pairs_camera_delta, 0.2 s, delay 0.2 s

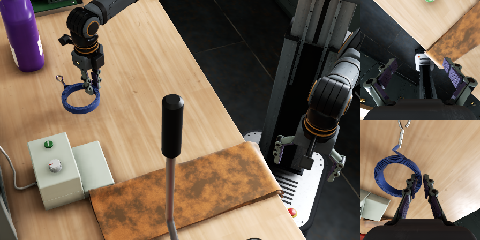R -254 -99 1460, -3 66 76, 60 -59 53, 17. L 272 108 1110, -3 66 75, -92 -31 23, 106. Camera 1103, 3 -66 -75

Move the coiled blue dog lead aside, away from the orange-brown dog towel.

R: position x=-45 y=+17 z=+4 rotation rx=-0.5 ry=+11.8 rz=+14.1 grip=-8 | L: position x=+0 y=+0 z=+0 rotation rx=+0.1 ry=+0.0 rz=+0.0
